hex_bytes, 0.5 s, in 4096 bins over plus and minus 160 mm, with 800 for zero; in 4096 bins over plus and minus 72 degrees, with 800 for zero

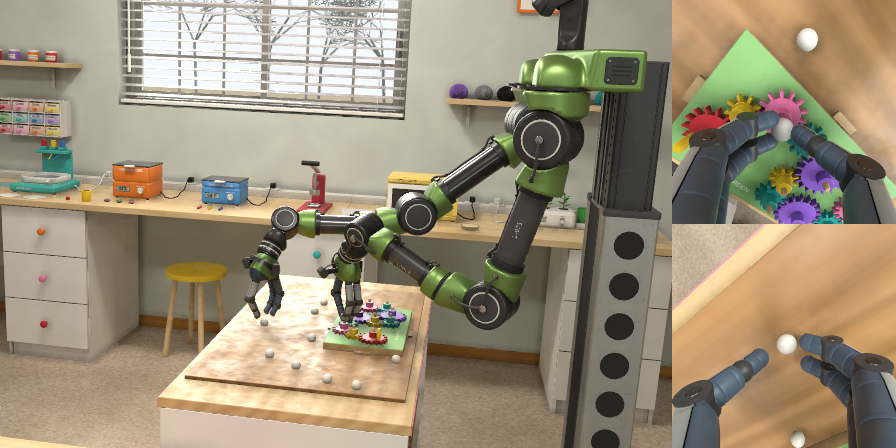R -161 625 1915, 0 100 0, 64 0 77, 28, tips 0 -23 145, 12 22 146, -12 22 147. L 48 597 1841, 0 100 0, -50 0 86, 10, tips 0 14 144, 12 -13 146, -12 -12 146. Base. Camera 1434, 1 20 98, 100 -4 0

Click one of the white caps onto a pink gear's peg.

8008048CF8078087F2C778008008008008008008008008008017FE881800800800FFF800800800800800800800800800800800800
